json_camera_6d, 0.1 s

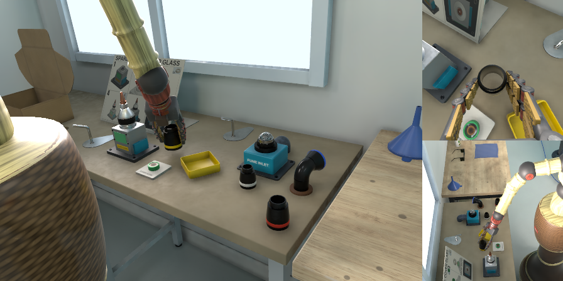R -130 -13 1095, 8 53 85, 100 -7 -5, 58. Base. Camera 515, -8 -90 -43
{"arm": {"position": [-0.130, -0.013, 1.095], "rotation": [-0.033, -0.847, 0.531, 0.996, -0.073, -0.054], "gripper": 0.058}, "base": [0.000, 0.000, 0.000]}

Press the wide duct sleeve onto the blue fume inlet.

{"arm": {"position": [-0.097, -0.035, 1.069], "rotation": [0.018, -0.849, 0.528, 0.993, -0.047, -0.109], "gripper": 0.042}, "base": [0.000, 0.000, 0.000]}
